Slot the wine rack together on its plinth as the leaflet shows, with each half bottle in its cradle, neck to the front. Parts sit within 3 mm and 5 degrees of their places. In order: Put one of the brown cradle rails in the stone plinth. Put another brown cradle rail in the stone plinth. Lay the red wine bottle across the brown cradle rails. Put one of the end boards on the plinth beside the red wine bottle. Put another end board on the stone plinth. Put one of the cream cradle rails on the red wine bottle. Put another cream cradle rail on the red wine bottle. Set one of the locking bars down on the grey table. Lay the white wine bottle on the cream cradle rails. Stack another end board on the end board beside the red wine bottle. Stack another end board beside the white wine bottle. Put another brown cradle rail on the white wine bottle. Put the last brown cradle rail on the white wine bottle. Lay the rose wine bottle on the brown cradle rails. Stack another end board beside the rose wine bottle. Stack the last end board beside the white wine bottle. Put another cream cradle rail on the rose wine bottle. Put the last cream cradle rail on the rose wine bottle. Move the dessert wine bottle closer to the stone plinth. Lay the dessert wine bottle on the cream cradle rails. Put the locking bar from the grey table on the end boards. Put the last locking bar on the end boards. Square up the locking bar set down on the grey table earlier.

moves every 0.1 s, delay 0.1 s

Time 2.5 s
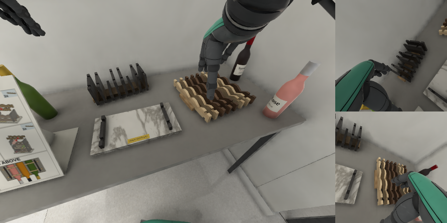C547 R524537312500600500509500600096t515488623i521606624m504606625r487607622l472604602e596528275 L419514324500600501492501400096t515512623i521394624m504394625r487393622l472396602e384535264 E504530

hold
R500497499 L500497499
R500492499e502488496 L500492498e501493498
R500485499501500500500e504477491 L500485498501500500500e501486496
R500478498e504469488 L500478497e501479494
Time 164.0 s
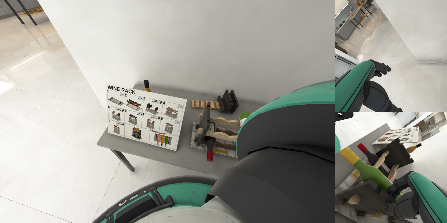C552 R610605317507596526404500527008t515536624i524558625m506558625r489543556l478542551e598576229 L368519297500600501544501410096t515512623i521394624m504394625r487393622l472396602e380539227 E473550

Rt501506498i499496499m500498499
Rt499500500i500499500m500499500
Rt500499500i500501500m500501500
Rt500499500i500502500m500502500
Rt501499500i500503500m500503500
Rt501498500i500503500m500503500
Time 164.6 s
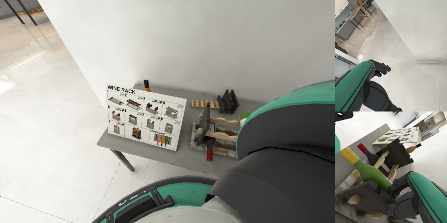C552 R610605317507596526404500527011t515533625i524559626m506560625r489543556l478542551e598576229 L368519297500600501544501410096t515512623i521394624m504394625r487393622l472396602e380539227 E473550

Rt500495500i500505500m500505500r500500503l501498502
Rr500499504l500499502
Rm500502500r501497505l501498506
Rr500498505l500500504
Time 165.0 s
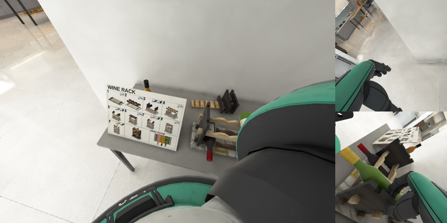C552 R610605317507596526404500527020t515529625i524564626m506565625r490542559l478541553e598576229 L368519297500600501544501410096t515512623i521394624m504394625r487393622l472396602e380539227 E473550

Rr500499505l500500502
Rr500501503l500500502
R500493500r500500502
R499482501
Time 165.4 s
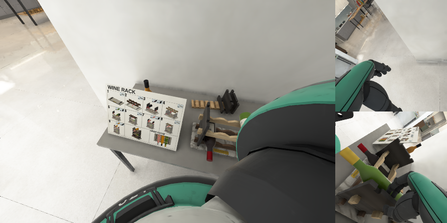C552 R610605317507596526404500527022t515528625i524565626m506565625r490540565l478540557e598576229 L368519297500600501544501410096t515512623i521394624m504394625r487393622l472396602e380539227 E473550

R495474505499499500500t500501500i500499500m500499500r500500501l501500501
R489474512497498502500
R485479516496497503500
R485487516496497503500l500499501
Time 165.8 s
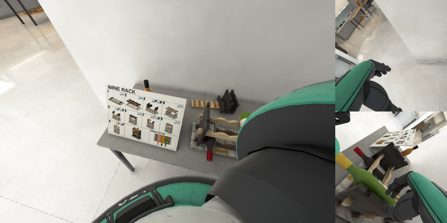C552 R607596319506597524403499526021t515529625i524564626m506564625r490540566l479540559e602574232 L368519297500600501544501410096t515512623i521394624m504394625r487393622l472396602e380539227 E473550

R489493512497498503500
hold
hold
R500499499
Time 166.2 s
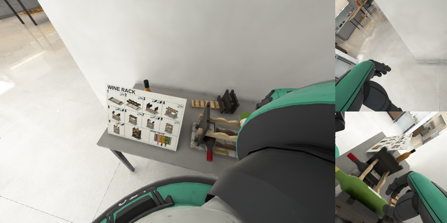C552 R603592324501598520403497523020t515529625i524564626m506564625r490540566l478539559e605572238 L368519297500600501544501410096t515512623i521394624m504394625r487393622l472396602e380539227 E473550

hold
B499499500
B497496500
B493492500
